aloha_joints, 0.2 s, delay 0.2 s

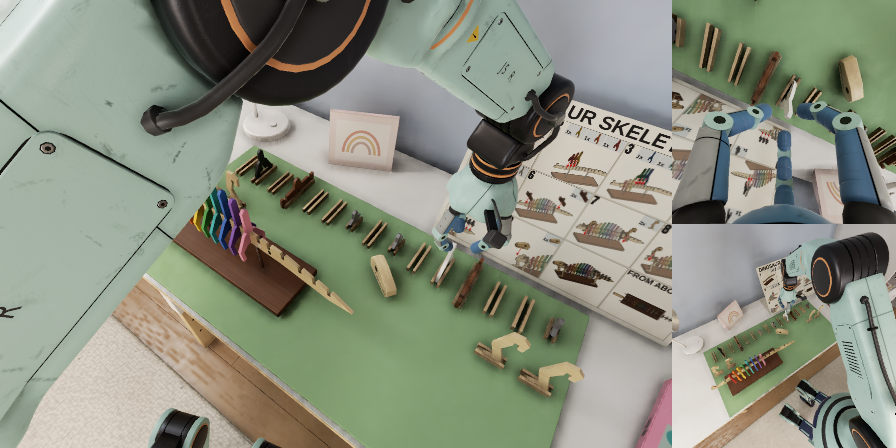R joints 34 43 75 7 53 -110, 475 -343 119, 0 0 -100, 32 95 0, 34, tips 0 -25 147, 22 13 147, -21 13 146. Torso joints 168. Base. Camera 69 -253 600, 60 18 -78, 29 -96 0
[0.600, 0.746, 1.315, 0.131, 0.923, -1.920, 0.24, 0.000, -0.025, 0.147, 0.022, 0.013, 0.147, -0.021, 0.013, 0.146, 0.168, 0.000, 0.000, 0.000]

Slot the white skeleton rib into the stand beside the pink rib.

[0.597, 0.783, 1.317, 0.134, 0.883, -1.923, 0.15, 0.000, -0.018, 0.145, 0.014, 0.008, 0.144, -0.015, 0.008, 0.144, 0.168, 0.000, 0.000, 0.000]
